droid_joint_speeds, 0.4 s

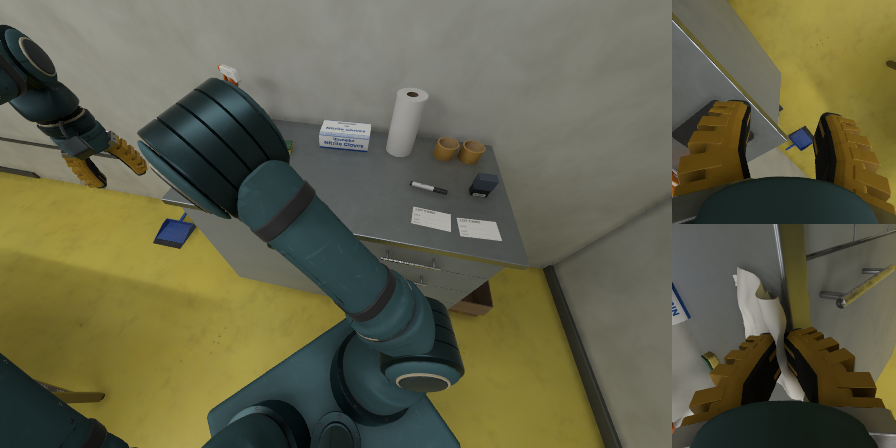R joints -50 52 -43 135 -115 29 87, 484 -193 23, 50 -50 -70, -50 50 -71, 1. L joints -20 34 -12 69 -13 82 12, 614 142 296, 0 0 -100, 0 100 0, 51. Torso joints 118. Camera 73 -40 606, 50 -32 -80, -54 -84 0

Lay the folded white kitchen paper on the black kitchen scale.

[-0.36, -0.01, -0.23, 0.06, 0.11, 0.39, -0.06, 0.99, 0.00, 0.00, 0.00, 0.00, 0.00, 0.00, 0.00, 0.44, 0.002]
